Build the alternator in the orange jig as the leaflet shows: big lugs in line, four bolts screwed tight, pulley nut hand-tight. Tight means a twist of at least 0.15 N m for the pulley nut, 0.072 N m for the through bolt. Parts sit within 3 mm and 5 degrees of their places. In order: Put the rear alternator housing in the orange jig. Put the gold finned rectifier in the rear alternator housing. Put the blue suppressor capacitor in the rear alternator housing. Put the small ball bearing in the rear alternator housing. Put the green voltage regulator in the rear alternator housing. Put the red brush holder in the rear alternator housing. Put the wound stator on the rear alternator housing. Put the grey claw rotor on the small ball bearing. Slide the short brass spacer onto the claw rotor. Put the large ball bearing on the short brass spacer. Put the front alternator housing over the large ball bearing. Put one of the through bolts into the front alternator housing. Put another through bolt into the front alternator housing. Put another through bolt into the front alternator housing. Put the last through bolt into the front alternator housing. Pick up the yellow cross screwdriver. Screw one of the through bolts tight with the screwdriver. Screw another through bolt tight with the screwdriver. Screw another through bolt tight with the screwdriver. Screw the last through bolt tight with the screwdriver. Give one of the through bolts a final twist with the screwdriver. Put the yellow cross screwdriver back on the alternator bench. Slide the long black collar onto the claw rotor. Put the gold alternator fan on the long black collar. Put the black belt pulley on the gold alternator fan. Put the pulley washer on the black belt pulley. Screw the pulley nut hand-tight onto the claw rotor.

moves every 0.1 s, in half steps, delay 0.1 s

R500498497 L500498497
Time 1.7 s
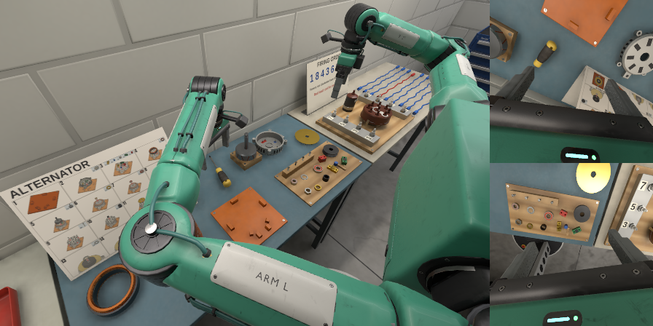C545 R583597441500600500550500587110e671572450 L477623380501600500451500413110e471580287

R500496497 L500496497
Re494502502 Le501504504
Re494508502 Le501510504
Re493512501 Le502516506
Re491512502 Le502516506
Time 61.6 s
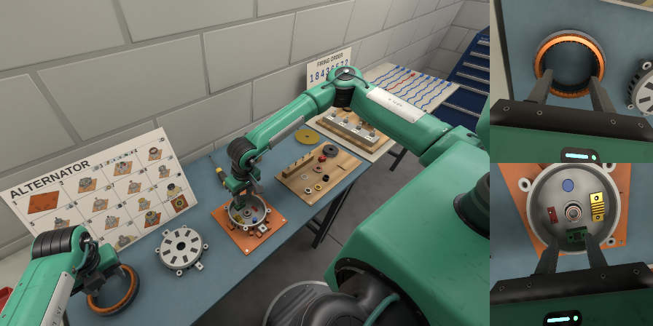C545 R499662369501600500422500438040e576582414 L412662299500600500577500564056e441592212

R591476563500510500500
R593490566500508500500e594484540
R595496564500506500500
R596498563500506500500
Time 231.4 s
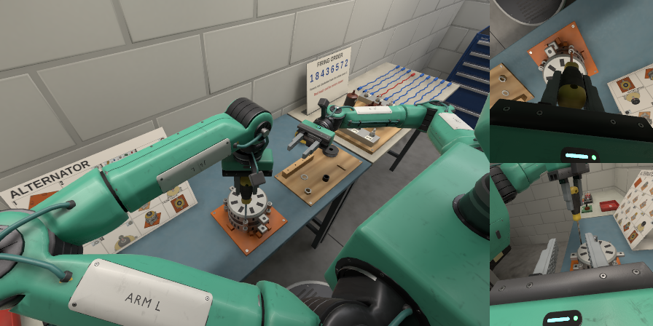C545 R537616378432505427426500568043e668614422 L501617341500600501400500507031e434569277

L503490497500426500500e506478497
L502496496500394500500e509472495
L500498497501384501500
L500500497501384501500e507476496
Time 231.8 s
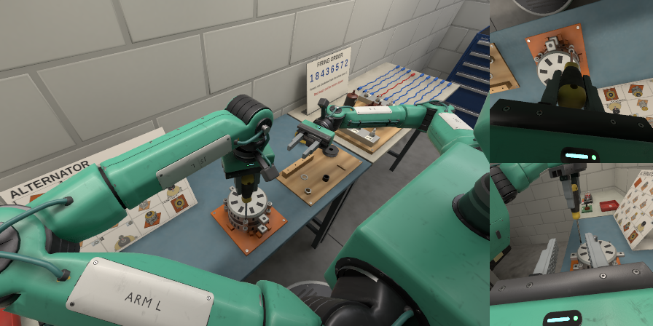C545 R537616378432505427426500568043e668614422 L501616341500600500408500462031e435565276

L501500499500382500500
L501498499500382500500e507474496
L501498499500382500500
L500496497501384501500e510474493
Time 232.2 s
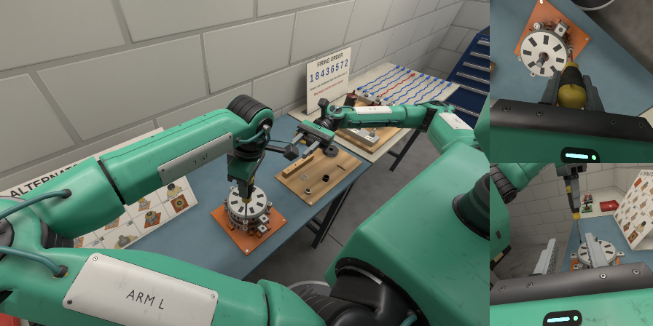C545 R537616378432505427426500568043e668614422 L501616341500600500470499405031e436559276

L500498497501384501500
L500498497501384501500e510472493
L500498497501382501500
L501498499501382501500e513470496
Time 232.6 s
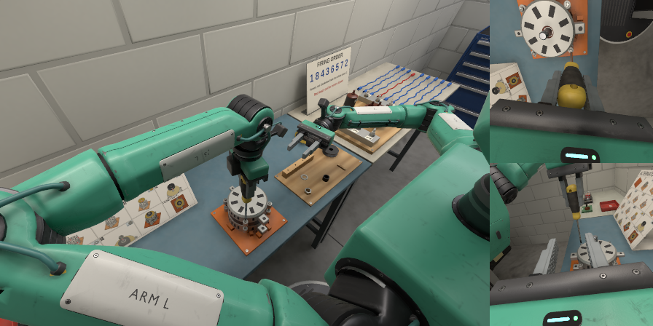C545 R537616378432505427426500568043e668614422 L501616341500600499562500421031e439552273

L501498499501384501500
L501498499501384501500e513470493
L500498497503382500500
L500498497501382501500e516468490
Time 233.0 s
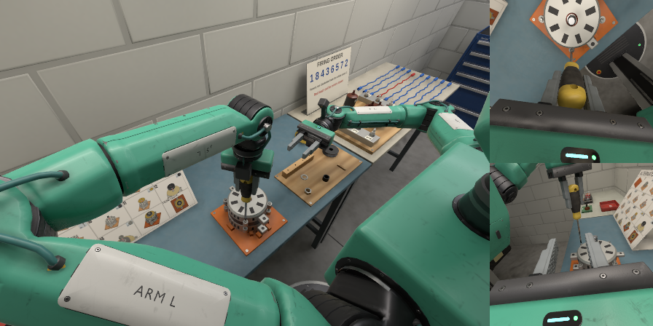C545 R537616378432505427426500568043e668614422 L501616341500600499599500485031e441547272

L502498496500382500500
L501498499500382500500e520464495
L501498499501384501500
L501498499501384501500e526460495
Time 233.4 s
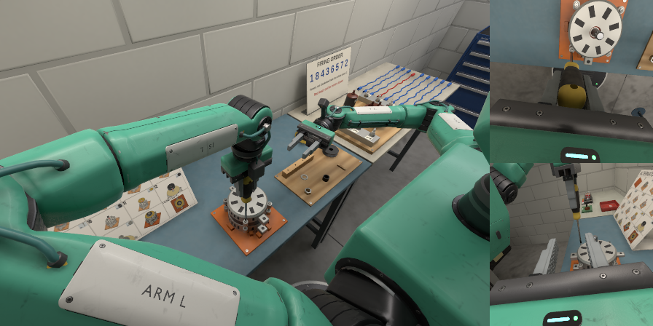C545 R537616378432505427426500568043e668614422 L501616341501600499567500574031e446538270

L500498497501382501500
L500498497500410500500
L500498497500454500500
hold
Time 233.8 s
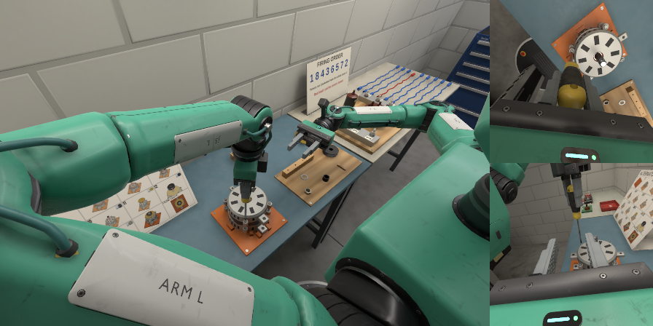C545 R537616378432505427426500568043e668614422 L501616341501600500505500600031e450533269

hold
hold
L503506497500502500500
L503514497500510500500
